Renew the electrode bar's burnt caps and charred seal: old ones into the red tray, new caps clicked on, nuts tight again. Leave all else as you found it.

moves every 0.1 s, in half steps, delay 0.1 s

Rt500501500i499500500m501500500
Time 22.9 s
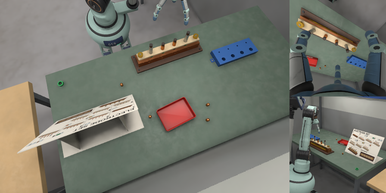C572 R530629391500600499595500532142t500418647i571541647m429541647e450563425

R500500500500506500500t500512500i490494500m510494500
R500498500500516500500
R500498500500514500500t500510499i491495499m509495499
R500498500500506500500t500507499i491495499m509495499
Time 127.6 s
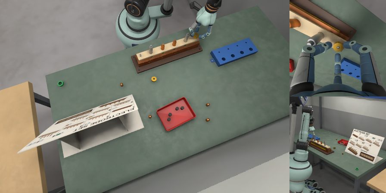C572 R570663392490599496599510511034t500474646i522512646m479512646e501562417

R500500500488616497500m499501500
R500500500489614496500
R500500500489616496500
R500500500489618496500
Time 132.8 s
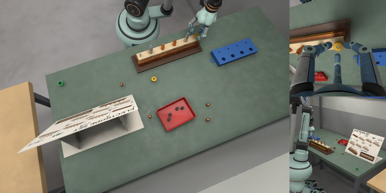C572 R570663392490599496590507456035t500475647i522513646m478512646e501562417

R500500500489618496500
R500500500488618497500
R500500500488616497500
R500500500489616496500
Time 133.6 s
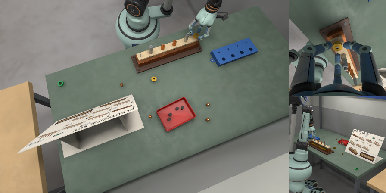C572 R570664391490599496439491422035t500475647i522513646m478512646e502562416

R500514500490598498500t500505500i496498500
R500508500497516499500t500501500i496498500m499500500
R500502500507430501500i499499500
R498498501511392504500t500505498i495496498m507497498
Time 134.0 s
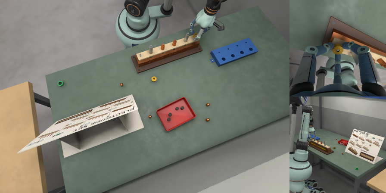C572 R570667391490599496409489460028t500479647i518511647m479511647e503562416

R498498501512384503500t500511495i489492494m514493494
R500500500512382503500t500515493i485490491m517491491
R500500500512382503500m515491493
R500498500511384504500
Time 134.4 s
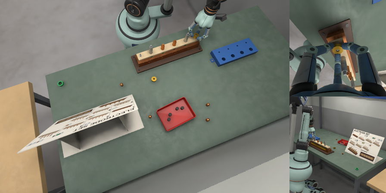C572 R570667392490599496473494404024t500480646i516510646m482510646e503562416

R500498500511382504500t500513494i487491493m515492493
R500498500512382503500
R500498500512386503500
R499498498512384503500
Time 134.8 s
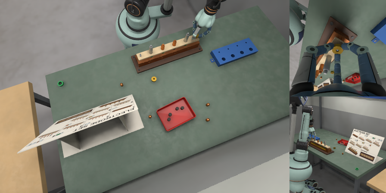C572 R570667392490599496558502419024t500480646i516510645m482509646e503562416

R499498498511382504500
R500500500511384504500
R500500500511382506500
R499498498511384506500
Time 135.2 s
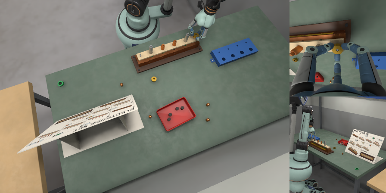C572 R570667392491599496599509494023t500480647i517510645m482509646e502562416

R500498500512382503500
R500500500512384503500
R500500500511382504500
R502500499511384504500t500514494i487490493m513493494
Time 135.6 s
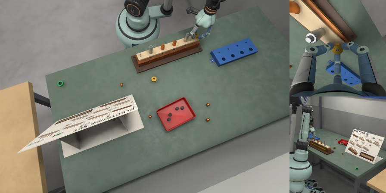C572 R570667392491600496566509575023t500480646i517510646m483509645e502562416

R500500500511386506500t500511496i490492495m510494496
R500500500511384504500t500504499i496498498m503498499
R500500500511390504500t500499500i500501500m499500500
R500500500505434502500t500497499i502502499m497501500
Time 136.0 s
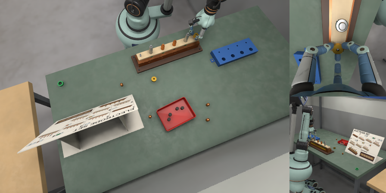C572 R570666392491600496484502599025t500479647i519510647m483510645e502562416

R500500500501478502500t500496499i503501499m497502500
R500500500t500497500
R500500500500500500500m499501500
Rt500499500i501501500
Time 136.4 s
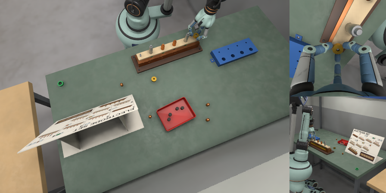C572 R570666392490599496465500594032t500475647i521512646m480511645e503562416

R500498500500508500500t500499500i501501501m499501501
R500492500495548498500
R500486500490594498500m498501501
R500484500489614496500
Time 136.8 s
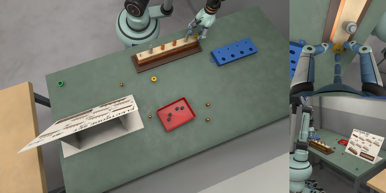C572 R570665392490599496501504600035t500474646i522513647m479512646e502562416

R500488500489616496500
R500494500489618496500
R502498499489618496500
R502500499490616498500
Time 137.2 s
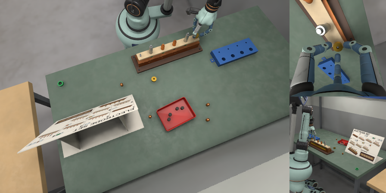C572 R570663392491599496578510561035t500474646i522513647m478512646e501562417

R500500500490616498500
R500500500488614497500
R500500500488618497500
R500500500489614496500
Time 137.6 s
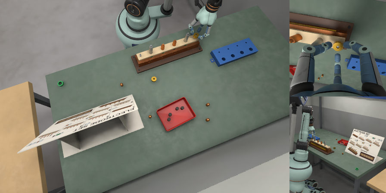C572 R570663392490599496597509477035t500474646i522513647m478512646e501562417

R500500500489616496500
R500500500489618496500
R500500500489616496500
R500500500488616497500
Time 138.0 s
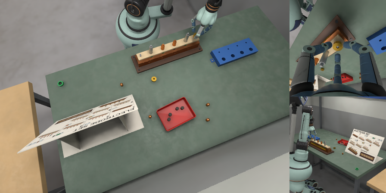C572 R570663392490599496553502415035t500474646i522513647m478512646e501562417

R500500500488616497500
R500500500489618496500
R498502501489616496500
R500508500489614496500
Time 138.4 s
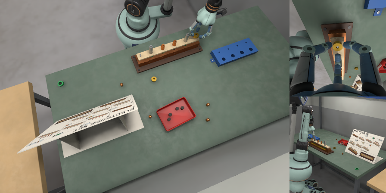C572 R570663392490599496457492410035t500474646i522513647m478512646e501562417

R500514500488616497500t500505500i495498500m504498500
R500516500488616497500
R500514500490598498500t500505500i495497500m504498500
R500508500497518499500t500505500i495497500m501500500
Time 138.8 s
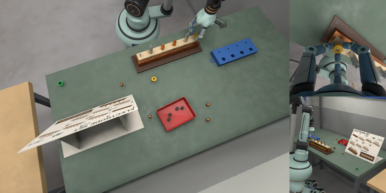C572 R570666392490599496404489473027t500479647i519511647m481511647e503562416

R500500500507430501500t500502499i497498498m503498499
R498498501511392504500t500506497i491494495m510495496
R500500500512382503500t500511494i485491491m516491492
R500500500512384503500t500513494i484490491m517491491
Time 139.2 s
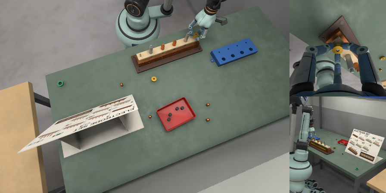C572 R570666392490599496444491417024t500480646i517510646m481510646e503562416

R500498500511386504500
R500498500511382504500i486491493
R500498500512384503500m517492492
R500498500512384503500
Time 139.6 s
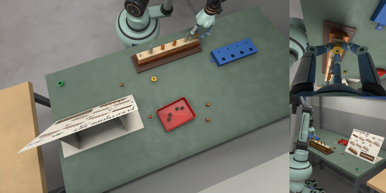C572 R570666392490599496529499404024t500480646i516510646m481509646e503562416

R500498500512384503500
R500498500511382504500
R499498498511384504500
R500498500511382504500
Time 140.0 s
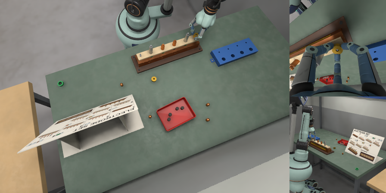C572 R570666392491599496592507462024t500480647i517509646m482509646e502562416

R500498500511384506500
R500500500511384506500
R500500500512382503500
R500500500512384503500
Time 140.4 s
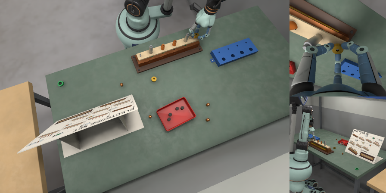C572 R570666392491599496587510548024t500480646i517509646m483510646e502562416

R500500500511382504500
R500500500511384504500m514492492
R500500500511384504500
R500500500511384504500
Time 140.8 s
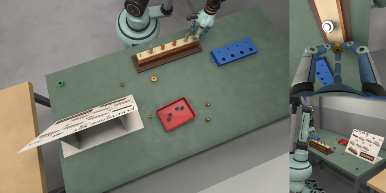C572 R570666392490599496516505599024t500480646i518509646m483510646e502562416

R500500500511394504500
R500496500505434502500
R500494500502476499500
R500494500500496500500
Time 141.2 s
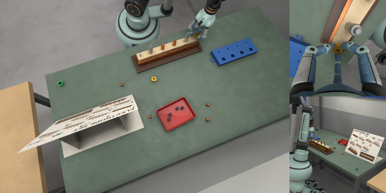C572 R570665392491599496465500594024t500480646i518509646m483510646e502562416

Ri484492492m513491493
hold
hold
R500486500
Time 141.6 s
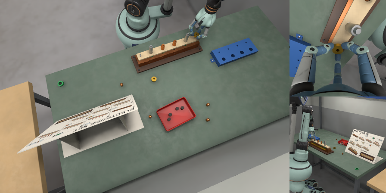C572 R570665392490599496465500594024t500480646i517509646m483510646e502562416

R499472498
R500462496
R502458490500506500500
R505470472500536500500
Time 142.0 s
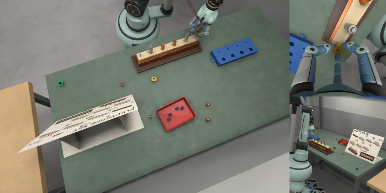C572 R570657391490599496467501594024t500480646i517509646m483510646e499562417

R506490454500568500500
R507510440501584502500
R507522431501594502500
R510528428500598500500
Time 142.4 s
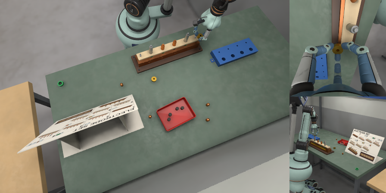C572 R572658378489599503526500596024t500480646i517509646m483510646e505564413

R508530424498602501500
R507532427498602501500
R507536436500596500500
R505550452500570500500
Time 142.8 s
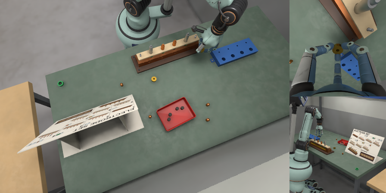C572 R574666363494599510586500551024t500480646i517509646m482510646e513569404

R503558468498536501500
R502552484497516499500
R500538496
R499520503
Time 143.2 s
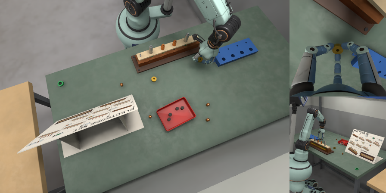C572 R575677359496599510594500535024t500480646i517509646m482510646e517572399

hold
hold
hold
R500510500
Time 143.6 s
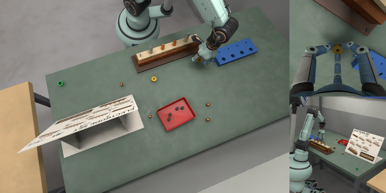C572 R574678359496599510594500535024t500480646i517509646m482510646e517572399

R498522501497500499500
R498528501497500497500
R498528501
R498524501
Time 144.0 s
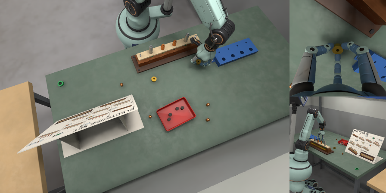C572 R574683359497600508594499535024t500480646i517509646m482510646e518573398

R500518500t500510495i488494494m510493495
R500510500t500503499i496498499m503498499
Rt500499500i501500500m499500500
Rt500497500i503501500m498501500
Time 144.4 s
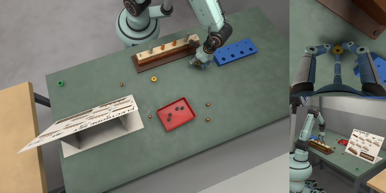C572 R574686359498600508594499535026t500479646i518510647m481510646e518574397

Rt500495500i504502500m496502500
R500500500t500493500i506504500m494504500
Rt500495500m496503500
Ri503502500
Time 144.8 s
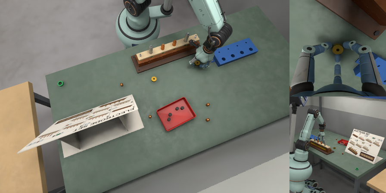C572 R574686359498600508594499535039t500472646i524513647m476513646e518574397

hold
hold
R500482500
R498462501
R491438504m500500501
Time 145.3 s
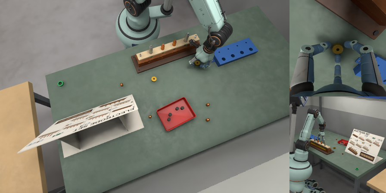C572 R574683359498600508594499535040t500472646i525514647m476514646e517573399

R479420507500506500500t500494501i505503500m494504501
R459424516497540499500t500483500i514509499m485509500
R439432525496578500500i513508500
R420442531496598502500
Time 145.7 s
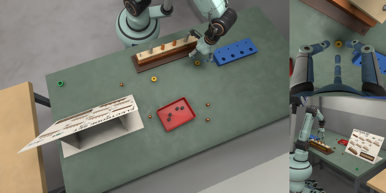C572 R569669361499600507597499523053t500465647i530517647m470517647e509567405

R410450533497600503500t500497500i504502500
R410454535497598503500
R410454535497598503500
R418460532498590505500
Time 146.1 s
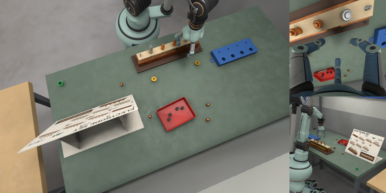C572 R548656368503600502582499443074t500455647i539522647m461523646e486559425

R429470527501580506500
R445494520500562504500
R464520513500540504500
R481538506502518504500
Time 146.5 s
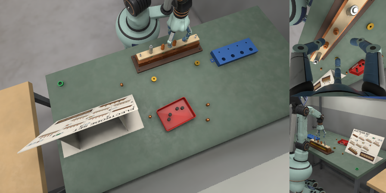C572 R534652373501600499540499409074t500455647i539522647m461523646e479559435

R494546501501506502500
R500544500
R500534500
R500520500
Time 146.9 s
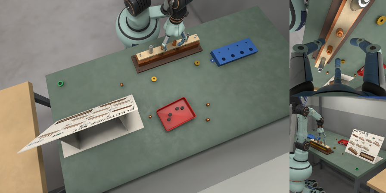C572 R532661374500600500535500406074t500455647i539522647m461523646e482559432

R500506500
hold
hold
R498512501
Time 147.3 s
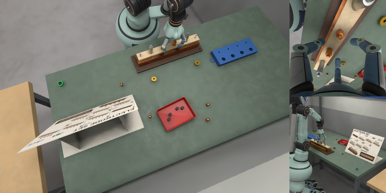C572 R532663374500600500536500407074t500455647i539522647m461523646e482559432

R496524502
R496530502
R498530501
R498528501
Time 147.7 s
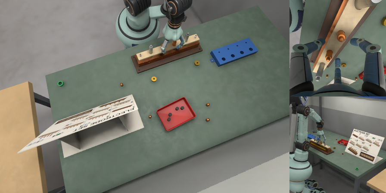C572 R532667374500600500536500407074t500455647i539522647m461523646e483559430

R500522500
R500514500
hold
hold
